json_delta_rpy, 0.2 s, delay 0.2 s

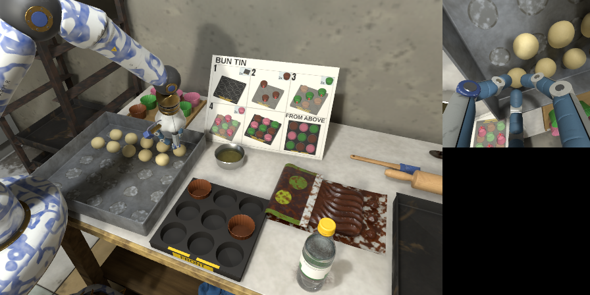R 538 -157 89, 15 17 -97, 64 74 22, 15, tips 0 -16 146, 14 8 147, -14 8 147. Base. Camera -77 -647 706, 68 35 -64, 44 -90 -3

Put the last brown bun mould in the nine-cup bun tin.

{"arm": {"position": {"x": 23.2, "y": 42.2, "z": -0.2}}}
